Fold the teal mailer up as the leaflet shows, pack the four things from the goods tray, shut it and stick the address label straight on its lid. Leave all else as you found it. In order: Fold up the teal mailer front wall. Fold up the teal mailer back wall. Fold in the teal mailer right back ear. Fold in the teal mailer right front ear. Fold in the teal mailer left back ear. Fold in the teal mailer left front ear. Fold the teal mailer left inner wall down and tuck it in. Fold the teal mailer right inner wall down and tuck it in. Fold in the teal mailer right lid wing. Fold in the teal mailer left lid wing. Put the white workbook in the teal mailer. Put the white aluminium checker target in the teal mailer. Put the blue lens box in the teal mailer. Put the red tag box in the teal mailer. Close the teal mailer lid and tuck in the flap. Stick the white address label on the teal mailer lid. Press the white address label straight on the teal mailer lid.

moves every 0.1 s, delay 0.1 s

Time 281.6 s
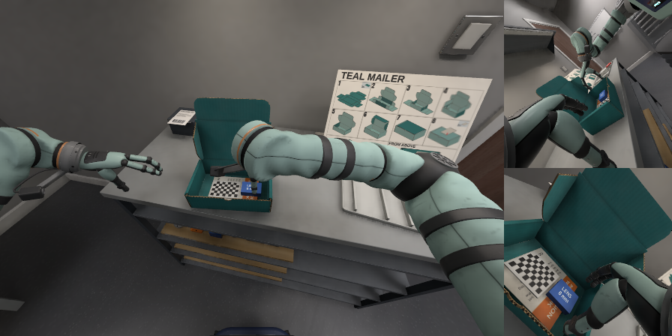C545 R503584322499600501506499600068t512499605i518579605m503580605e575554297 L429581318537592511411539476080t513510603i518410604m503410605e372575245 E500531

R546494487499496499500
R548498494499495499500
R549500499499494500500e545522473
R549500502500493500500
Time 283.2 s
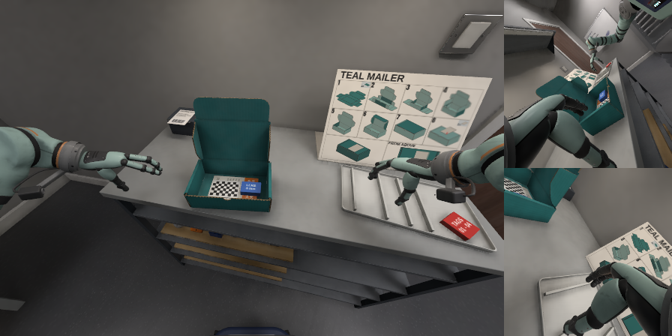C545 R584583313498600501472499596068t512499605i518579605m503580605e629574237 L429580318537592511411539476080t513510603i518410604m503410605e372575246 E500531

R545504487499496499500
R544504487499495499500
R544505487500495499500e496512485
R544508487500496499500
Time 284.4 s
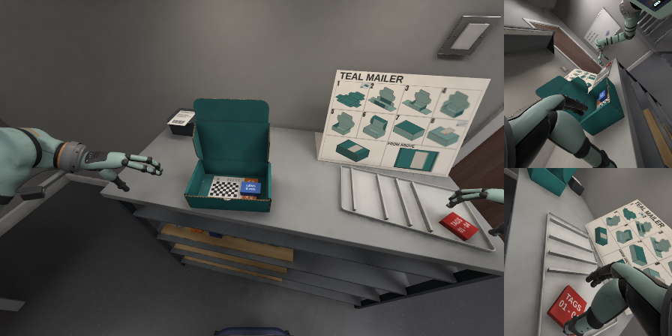C545 R633594300499600500456499590068t512499605i518579605m503580605e626587221 L428581319537592511411539476080t513510603i518410604m503410605e371575246 E500531

R499498499500499500500
hold
hold
hold
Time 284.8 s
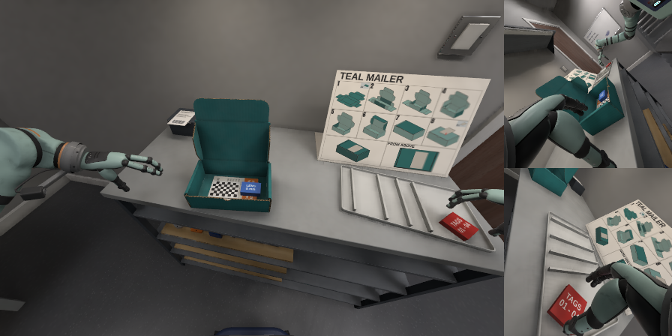C545 R633594300499600500456500590068t512499605i518579605m503580605e626587221 L429581319537592511411539476080t513510603i518410604m503410605e372575246 E500531

hold
hold
R499499500
hold
R499498499
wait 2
R500501499
R501504499
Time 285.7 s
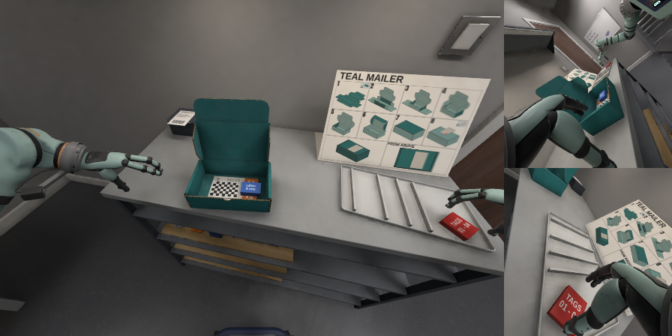C545 R632594300499600500456500590068t512499605i518579605m503580605e626587221 L429581319537592511411539476080t513510603i518410604m503410605e372575246 E500531

R501506499
R501508498
R502509498
R502509499
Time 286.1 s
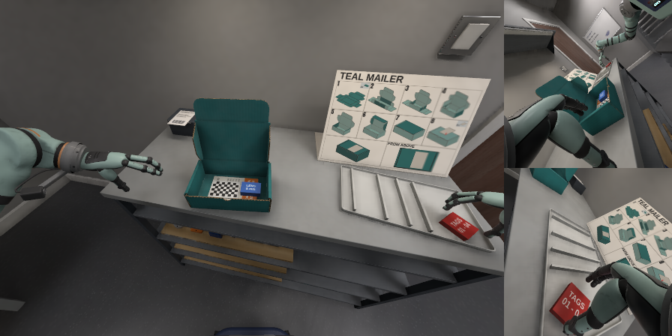C545 R633597300499600500456500590068t512499605i518579605m503580605e625589220 L429581319537592511411539476080t513510603i518410604m503410605e372575246 E500531

R502508499500499500500
R502507499
R501506499
R500504499
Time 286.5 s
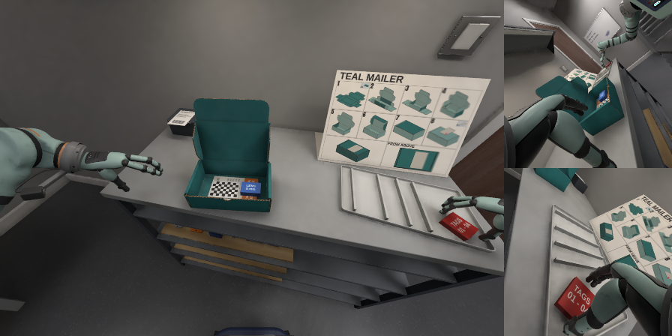C545 R634601300499600500455500589068t512499605i518579605m503580605e623591220 L429581319537592511411539476080t513510603i518410604m503410605e372575246 E500531

R500501499
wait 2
Rt500504500i500495500m500495500
hold
Rt500504500i500495500m500495500
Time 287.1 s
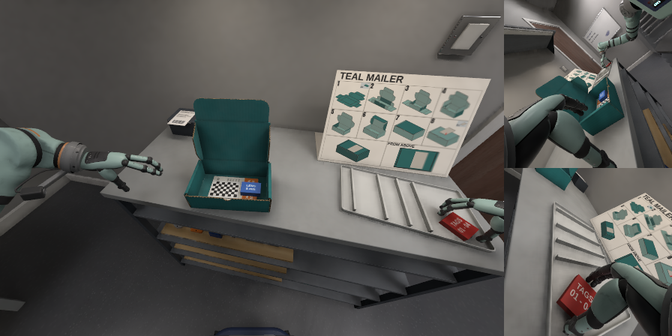C545 R634603300499600500455500589066t513500605i518578605m503579605e623592220 L429581319537592511411539476080t513510603i518410604m503410605e372575246 E500531

Rt500504500i500495500m500495500
Rt500504500i500495500m500495500
Rt500504500i500495500m500495500
Rt500499500i499500500m500495500
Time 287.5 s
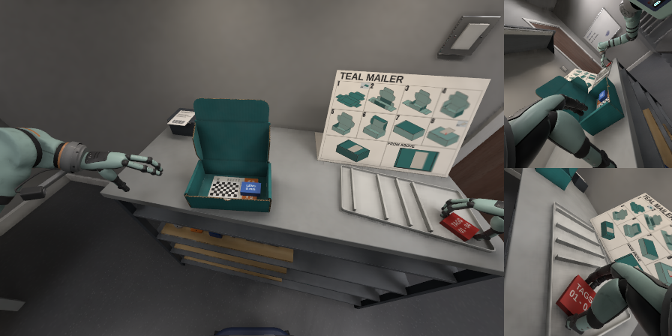C545 R634603300499600500455500589055t513505605i518572605m504572606e623592220 L429581319537592511411539476080t513510603i518410604m503410605e372575246 E500531

Rt500502500i500498500m500499500
Rt500509500i500495500m500499499
Rt501515499i500492499m500497499
Rt501515499i500492499
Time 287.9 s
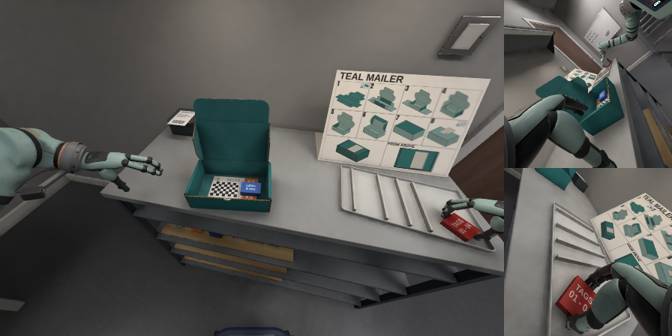C545 R634603300499600500455500589053t513505605i518570605m503571605e623592220 L429581319537592511411539476080t513510603i518410604m503410605e372575246 E500531

Rt501515499i500490499m500494499
hold
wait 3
R499488499
R497478500e507489504
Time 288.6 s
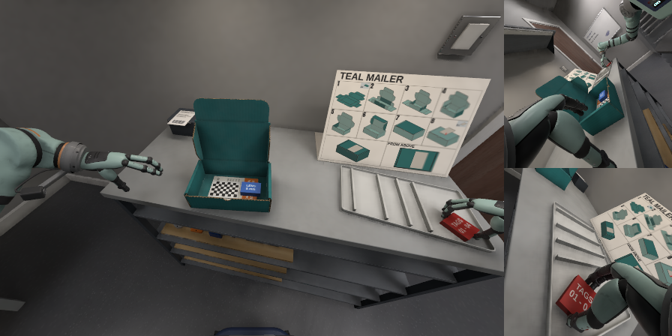C545 R634602300499600500455500589051t513506605i518570605m503571605e623592220 L429581319537592511411539476080t513510603i518410604m503410605e372575246 E500531

R490472502500501500500
R482470505500503500500
R473474507500504500500
R467480508500503500500e504491507
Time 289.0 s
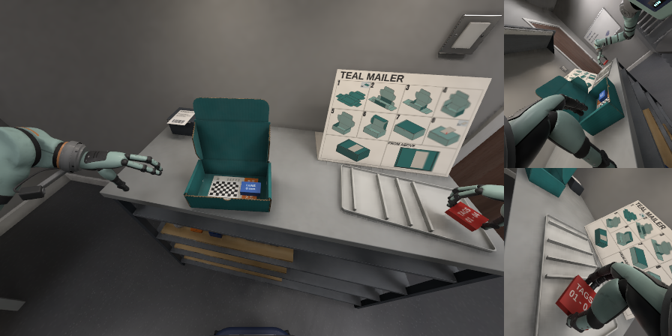C545 R628590302499600500458500591051t513506605i518570605m503570605e626585221 L429580319537592511411539476080t513510603i518410604m503410605e371575246 E500531

R464485508501503500500
R463488508501503501500
R463490508500504501500e502492511
R462492508500504501500
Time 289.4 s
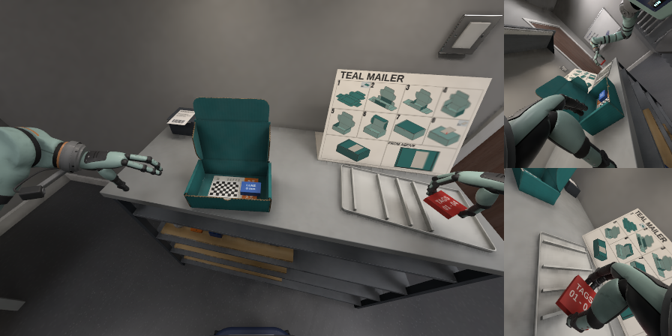C545 R612585306500600500462500593051t513506605i518570605m503570605e628581224 L429580319537592511411539476080t513510603i518410604m503410605e372575246 E500531

R462494508501504500500
R463495508501504500500e501491517
R462495509500504501500
R461495510500504501500
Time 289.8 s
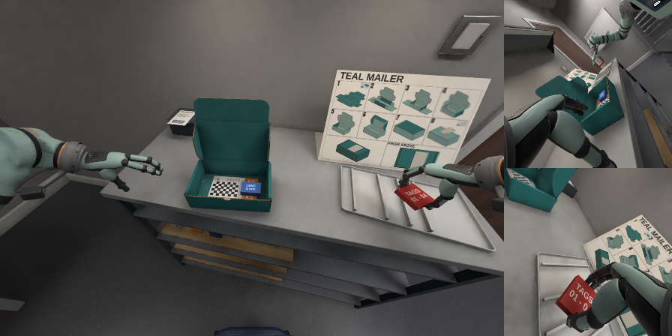C545 R596583310500600500468500595051t513506605i518570605m503570605e629576230 L429581319537592511411539476080t513510603i518410604m503410605e372575246 E500531

R461495510501504501500e498486526
R461496509501504501500
R462496508501504501500
R462496508501504501500e491490533
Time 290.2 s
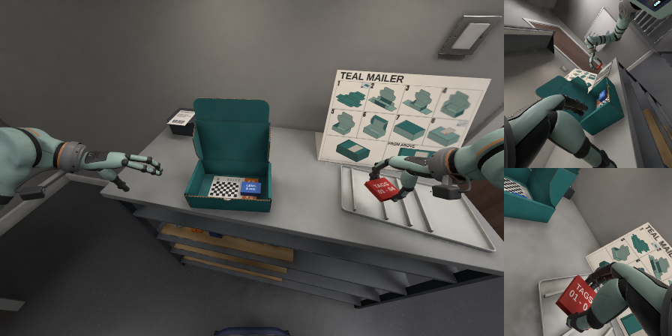C545 R578582314500600500475500597051t513506605i518570605m503570605e629569240 L429581319537592511411539476080t513510603i518410604m503410605e372575246 E500531

R461496508500503501500
R461496507500503501500
R461496504501504501500e481498537
R460497502501504500500
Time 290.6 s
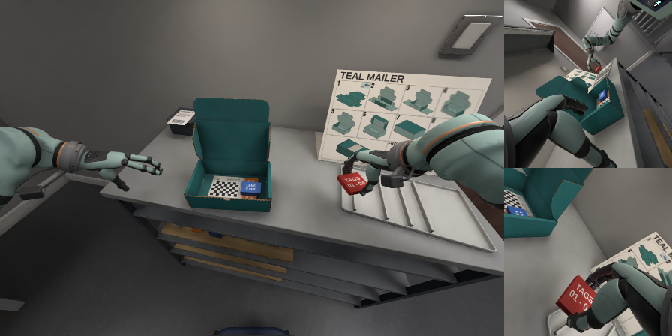C545 R561581318500600500481500598051t513506605i518570605m503570605e625563255 L429581319537592511411539476080t513510603i518410604m503410605e372575246 E500531

R460498501501504500500
R461498499501504501500
R461498497500504501500e471497533
R461498497500504501500
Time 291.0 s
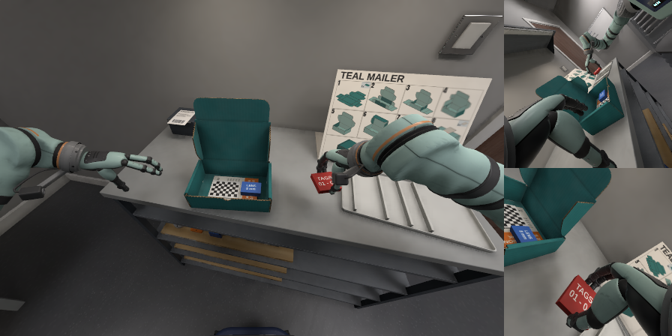C545 R544581318500600500488500599051t513506605i518570605m503570605e615561271 L429581318537592511411539476080t513510603i518410604m503410605e372575246 E500531

R460498497500504501500
R461498497500504500500
R461498497500504500500e464491527
R461497497500504501500
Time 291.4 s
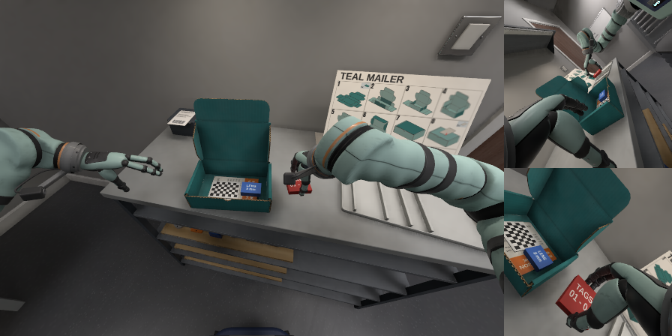C545 R526581317500600500494500600051t513506605i518570605m503570605e601557285 L429581319537592511411539476080t513510603i518410604m503410605e372575246 E500531

R461497497500504501500
R462497498501504501500
R462498501501503501500e460495515
R462498504500503501500
